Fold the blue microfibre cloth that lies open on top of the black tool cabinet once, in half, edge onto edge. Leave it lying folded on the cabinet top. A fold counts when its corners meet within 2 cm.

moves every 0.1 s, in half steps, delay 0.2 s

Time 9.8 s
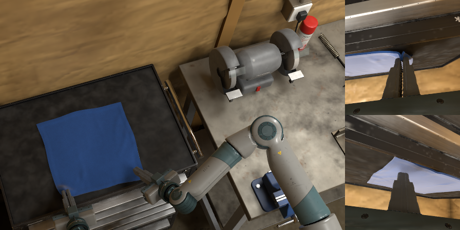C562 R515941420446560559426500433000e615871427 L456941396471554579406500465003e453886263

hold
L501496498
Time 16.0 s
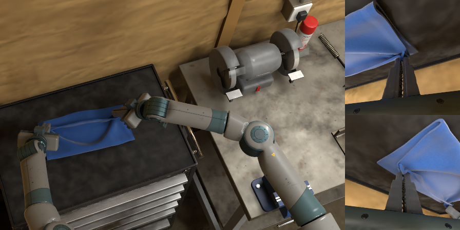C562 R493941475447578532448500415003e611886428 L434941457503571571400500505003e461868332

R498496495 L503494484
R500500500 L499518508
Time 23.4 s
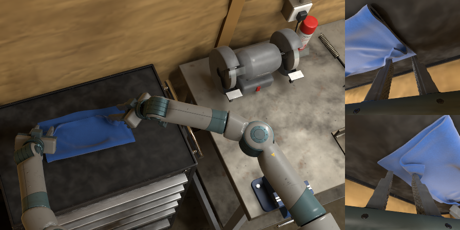C562 R494941475447578532448500415040e611886428 L432941454504571571400500505039e459869329

R518440484501500503504e516462504 L503440482499500502504
R524416464503500503500 L511414463
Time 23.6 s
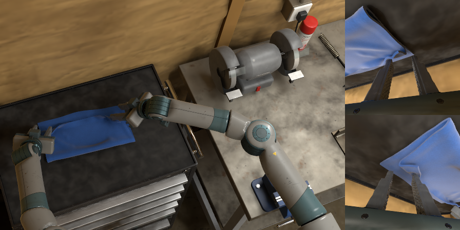C562 R495940476447578532448500415040e613886429 L431940454504571571400500506039e459870329

R534404445504500506500 L518404442e503436447
R544410425504500506500 L523410421
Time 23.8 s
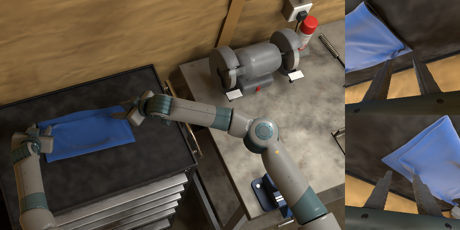C562 R496935475447578533448500415044e615883429 L430935453504571571400500506043e459868328

R552424411505500509500 L526424407500500500500
R556440402504498510500 L528440397
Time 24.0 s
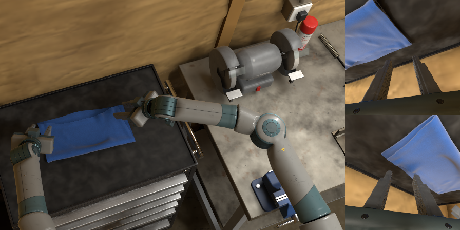C562 R499927470445577534448501415044e619877431 L432927448503571571400500505043e459862323

R555454404504498510500 L527456399
R549466414503498508500e553466509 L525468409
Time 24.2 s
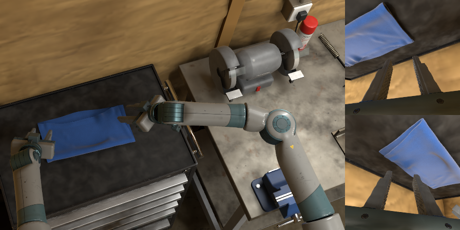C562 R503921463444575535448501415044e625871432 L434921440503570571400499505043e459856315

R538478436502500505500e533474503 L522480433
R523488462501500503500 L514490460
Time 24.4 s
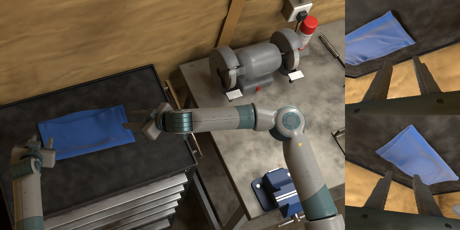C562 R507918455441572536448500415044e631868434 L436917432503570571400499505043e459853305

hold
R504498495
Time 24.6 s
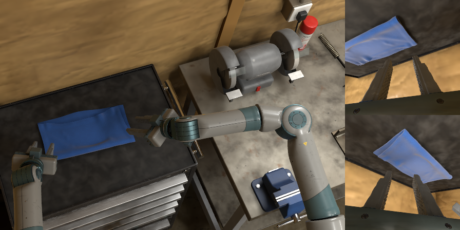C562 R510916449440571537448500415044e635865434 L437916426503570571400499505043e458852298

hold
hold
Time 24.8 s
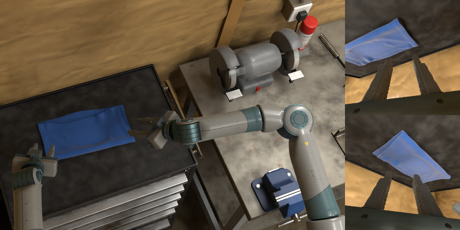C562 R511916448440571537448500415044e636864434 L437916425504571571400500505043e458852296

hold
hold
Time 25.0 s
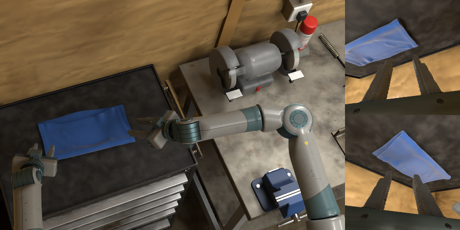C562 R511916449440571537448500415044e636864434 L437916425504571571400500505043e458852296

L503496499
L502496496
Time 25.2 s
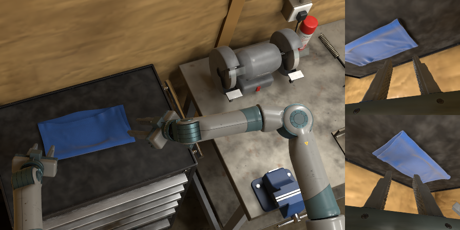C562 R511916448440571537448500414044e636864434 L437916425504571571400500505043e458852296

hold
hold
hold
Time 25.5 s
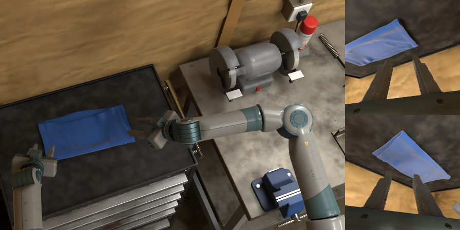C562 R511916448440571537448500414044e636864434 L437916425504571571400500506043e458852296

L503496499
hold
R501500503500500500496 L503498503500498500496
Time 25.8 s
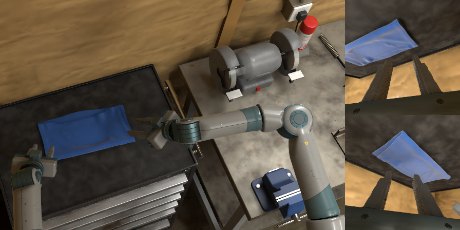C562 R511916448440571537448500414044e636864434 L437916425504571571400500506043e458852296

R490512518 L500510520502496501500e503498529
R477528538500500500492 L496526542504494500493e502504551
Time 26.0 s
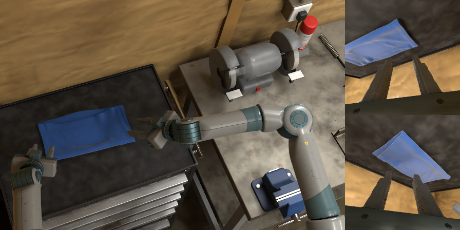C562 R511916448440571537448500414042e636864434 L437916425504571571400500505042e458852296

R464544561 L490544565506492500500e500518574
R456556575499500502493 L487554582506490500492e500528589
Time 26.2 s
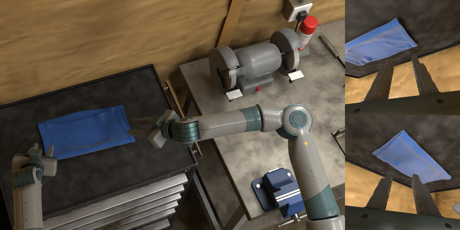C562 R510917450440571537448500415031e636864434 L437916426503570571400500504032e459851297

R453562582 L486560590506490500500e501538596
R453564582502500501493 L486562590506490500493e504544599
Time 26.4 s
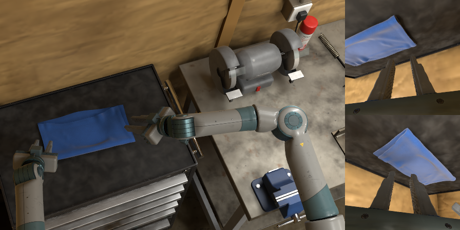C562 R506921455440571536448500414024e633868434 L436920432501569572400500502024e459852302

R454564583 L487564588508490501500
R455568581502500501495 L487566588508490501495
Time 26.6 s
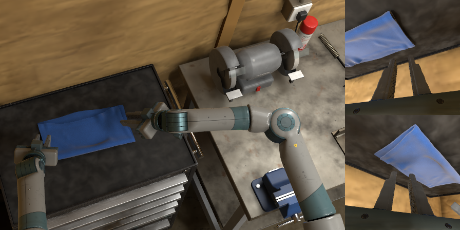C562 R502926462440571536448499414017e629872434 L434926440499568573400500499017e459854310

R457574577 L486572585508490501500
R461576573 L486574579506490500500
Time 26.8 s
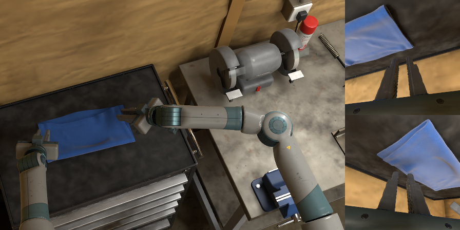C562 R498932469440571536449500414012e624878434 L433931447497567574400500497012e459858317

R472564556 L490564559e515554578
R487546536 L495544539e519530562
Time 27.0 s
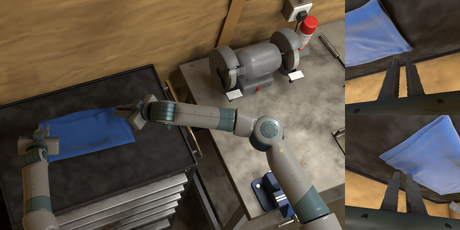C562 R494938476440572536449500414013e619884432 L431938455495566575400500494012e460863325

R503522519 L497520518504498502500e516512539
R514508508 L498506504
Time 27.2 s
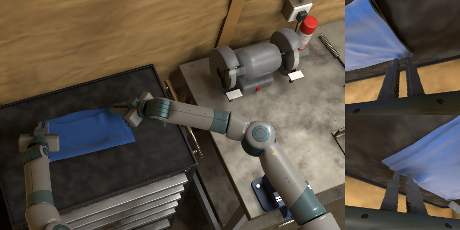C562 R491944481440572536449500414013e614890430 L430944460494565576400500492012e461868331

R521500507 L498498499
R522500505 L496498498
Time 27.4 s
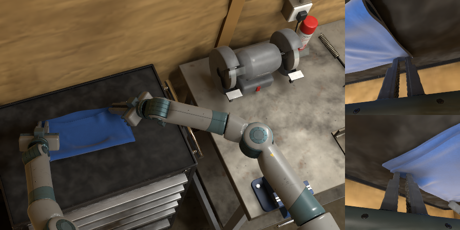C562 R491946482440571536449500414012e613892429 L430945461494564576400500492012e462868335

R524500506 L494498498
R523498503 L497496497
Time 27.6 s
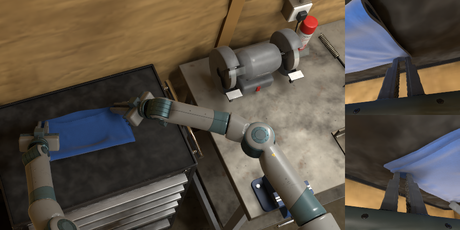C562 R493946483440571536449500414012e614892430 L430945461493564577400500491012e462868335

R520484498e511486505 L499482491
R515466489500500500504 L504466484500500500504
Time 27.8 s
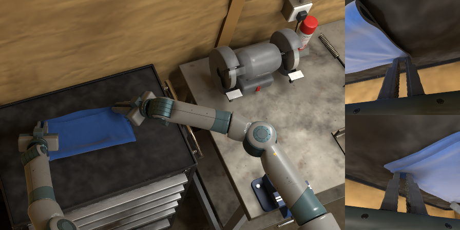C562 R494946483440571536448500414013e616892431 L429946461493564577400500492012e462869336

R519440471 L511440468498502499500e493472469
R524422449500500500507 L517422449496504500507e488464445
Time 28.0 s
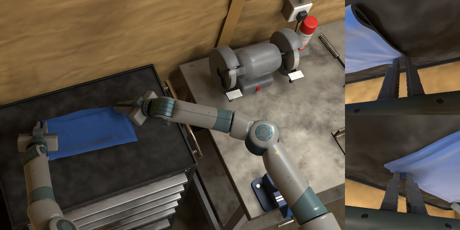C562 R496945483440571536448500414014e617892432 L429945461493564577400500491012e462868335

R531414431 L520414431496506500500e482464425
R536418420500500500507 L521416418496508500507
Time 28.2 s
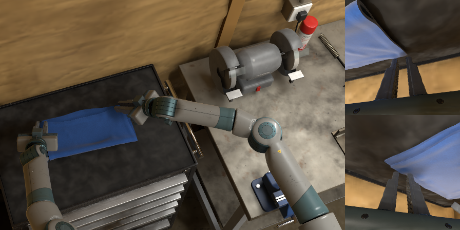C562 R497940481440571537448500414024e619888432 L429940458494564576400500492024e462866333

R539424412 L524424412494510500500
R541432409500500500508 L525432409492512499508
